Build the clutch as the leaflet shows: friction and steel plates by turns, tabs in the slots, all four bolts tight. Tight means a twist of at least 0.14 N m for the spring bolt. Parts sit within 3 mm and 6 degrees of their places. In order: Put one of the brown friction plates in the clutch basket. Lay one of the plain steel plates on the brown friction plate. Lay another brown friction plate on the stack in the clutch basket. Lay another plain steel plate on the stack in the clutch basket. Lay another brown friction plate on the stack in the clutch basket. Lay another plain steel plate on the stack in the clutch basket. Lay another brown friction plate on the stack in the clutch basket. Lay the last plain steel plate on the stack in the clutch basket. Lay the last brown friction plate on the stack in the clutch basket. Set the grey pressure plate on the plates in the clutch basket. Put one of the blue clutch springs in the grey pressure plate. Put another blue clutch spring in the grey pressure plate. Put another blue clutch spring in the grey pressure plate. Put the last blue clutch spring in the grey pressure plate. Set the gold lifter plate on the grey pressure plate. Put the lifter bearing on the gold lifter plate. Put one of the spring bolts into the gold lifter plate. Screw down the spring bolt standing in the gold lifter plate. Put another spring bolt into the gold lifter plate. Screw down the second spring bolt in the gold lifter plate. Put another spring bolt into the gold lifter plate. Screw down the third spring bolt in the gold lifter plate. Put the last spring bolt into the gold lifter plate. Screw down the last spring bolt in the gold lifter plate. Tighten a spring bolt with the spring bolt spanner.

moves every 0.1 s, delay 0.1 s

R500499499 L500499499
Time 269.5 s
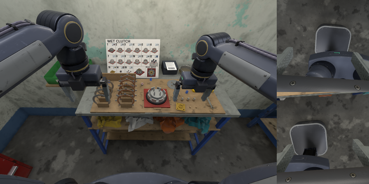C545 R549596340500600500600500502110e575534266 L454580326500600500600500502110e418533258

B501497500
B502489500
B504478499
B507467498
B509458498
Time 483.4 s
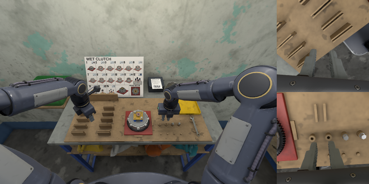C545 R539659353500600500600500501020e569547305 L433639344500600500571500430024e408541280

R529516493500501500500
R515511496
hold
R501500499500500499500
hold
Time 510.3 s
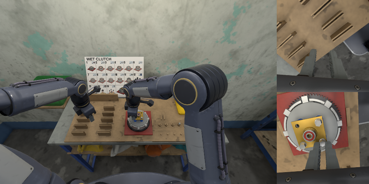C545 R490652353499600500491500400009e530545305 L433640343500600500571500430024e408541280

R501499498501478500500
R500499496500453500500
R501499496500440500500
R502499496500439500500
R503500496500438500500e521506512
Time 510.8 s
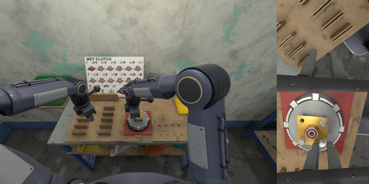C545 R490652352500600500518500402014e534546307 L433639344500600500571500430024e408541281

R503500496500438500500e521507513
R504499497500438500500e520507512
R504499498500439500500e518507510
R504500499500446500500e516508509
R504500499500454500486
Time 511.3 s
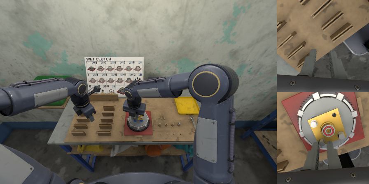C545 R491652351500600500596500472014e544549313 L433640344500600500571500430024e408541281

R502499499500473500500
R501499499500494500500
R499500499500523500500
R498500499500547500500
R498500500500560500500
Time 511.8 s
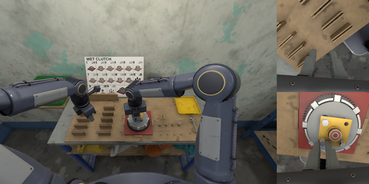C545 R492652351500600500598500521010e546550314 L433639343500600500571500430024e408541280

R498500500500562500500
R499500501500562500500e483495492
R499500502500562500500
R500500502500562500500
R501500502500560500500
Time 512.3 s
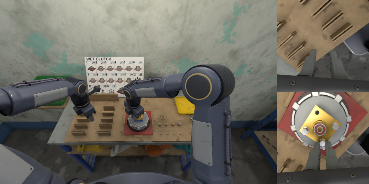C545 R490652352500600500557500418009e537547309 L433639344500600500571500430024e408541281

R502499502500554500500
R502499501500545499514
R503499500500528499505
R502499499500507499500
R502499497500477500500e509502506
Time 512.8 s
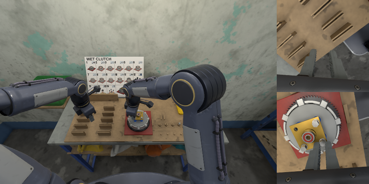C545 R490652353500600500475500403009e529545305 L433639343500600500571500430024e408541280

R501499496501452500500
R502500496501440500500
R502500496500439500500
R503499496500438500500
R503499496500439500500e520507512
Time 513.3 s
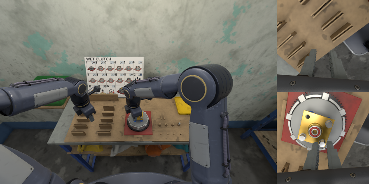C545 R490652352500600500550500413014e536546308 L433639344500600500571500430024e408541281

R504499497500437500500e521508512
R504500498500440500500e518508511
R504499499500445500500e516508510
R504499499500454500486
R502500499500473500500
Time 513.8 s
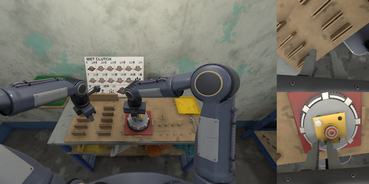C545 R492652351500600500600500502014e545550313 L433639344500600500571500430024e408541280

R501500499500490500500
hold
R501499499
hold
hold
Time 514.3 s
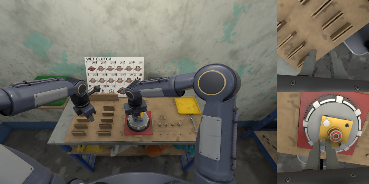C545 R492652351499600500596501527009e547551315 L433639343500600500571500430024e408541280

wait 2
R500499499500525499500
R499499499500549499500
R498499499500562500500
R498499500501563500500
R499499501500563500500e483495491
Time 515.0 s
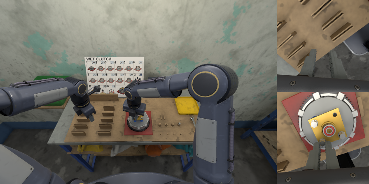C545 R491652351500600500592500462009e542548312 L433639343500600500571500430024e408541280

R499499502500563500500
R500499502500562500500
R501499502501562500500
R502499502500555500500
R502499501500546500514
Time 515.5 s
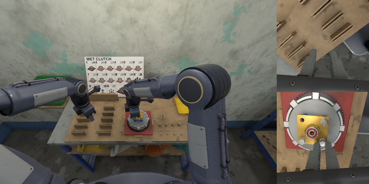C545 R490652353499600500517500402009e533546307 L433639343500600500571500430024e408541280

R502499500500529499505
R502499499500508499500e499500501
R501499498500478500500
R501499497500453500500
R502500495501441500500
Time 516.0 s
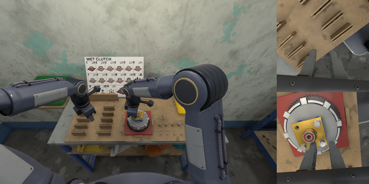C545 R490652353500600500497500400015e531545306 L433640344500600500571500430024e408541281

R502499495501440500500
R503499496500439500500
R503499497500437500500
R504500497500437500500e521509513
R504500498500439499500
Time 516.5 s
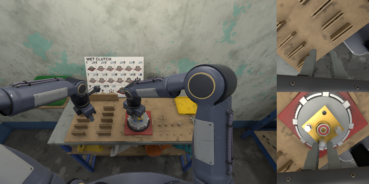C545 R491652351500600500588501452014e540547310 L433640344500600500571500430024e408541281

R504499499500446500500
R503499499500456500486
R503499499500473500500
R501500499500493500500
R499500499500523500500
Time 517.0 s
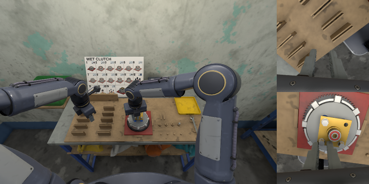C545 R492652351500600500597500526014e547550314 L433639343500600500571500430024e408541280

R497500499500547500500
R498499499500560500500
R498499500500562500500e484494492
R499499501500563500500
R499499501500562500500
